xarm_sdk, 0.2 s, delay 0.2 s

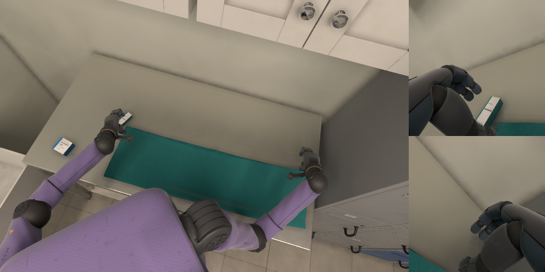R 77 -763 92, 7 -24 -97, 70 -68 22, 40, tips 17 12 106, 26 68 106, 7 68 106. L 585 -171 85, 24 -28 -93, -93 20 -30, 56, tips 17 -5 105, 26 -76 107, 7 -76 107. Camera 20 -188 1034, 34 -26 -91, -48 -87 7
right.set_servo_cartesian([77.1, -763.5, 92.4, 167.4, 6.9, 44.5])
right.set_gripper_position(413)
right.move_thumb(16.8, 12.3, 105.8)
right.move_index(26.3, 68.0, 106.4)
right.move_middle(7.2, 68.0, 106.4)
left.set_servo_cartesian([584.8, -171.2, 85.3, -161.9, -12.6, -106.1])
left.set_gripper_position(572)
left.move_thumb(16.8, -4.8, 105.5)
left.move_index(26.3, -76.0, 106.6)
left.move_middle(7.2, -76.0, 106.6)

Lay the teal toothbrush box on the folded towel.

right.set_servo_cartesian([77.2, -763.5, 91.9, 167.5, 6.9, 44.5])
right.set_gripper_position(416)
right.move_thumb(16.8, 12.2, 106.0)
left.set_servo_cartesian([595.7, -146.0, 77.9, -168.8, -16.7, -90.1])
left.set_gripper_position(574)
left.move_thumb(16.9, -4.5, 105.4)
left.move_index(26.3, -76.2, 106.6)
left.move_middle(7.2, -76.2, 106.6)
